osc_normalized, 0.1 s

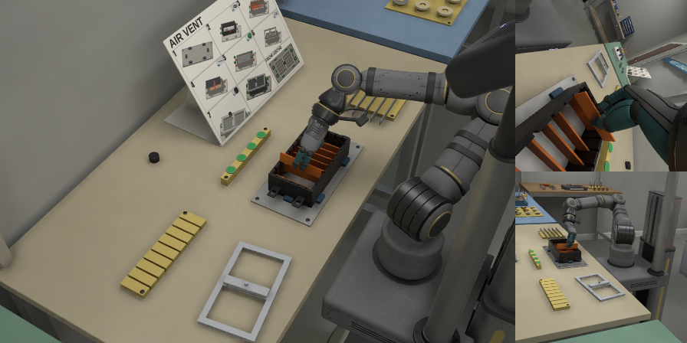R 349 -48 941, 30 10 -95, -3 100 9, 0, tips 13 33 105, 20 45 105, 5 45 105. Base. Camera -81 847 1922, 37 -60 -71, -86 -51 -2

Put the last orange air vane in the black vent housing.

[0.000, 0.000, -0.008, 0.000, 0.000, 0.000, 1.00, 0.000, 0.000, 0.000, 0.000, 0.000, 0.000, 0.000, 0.000, 0.000, 0.000, 0.000, 0.000]
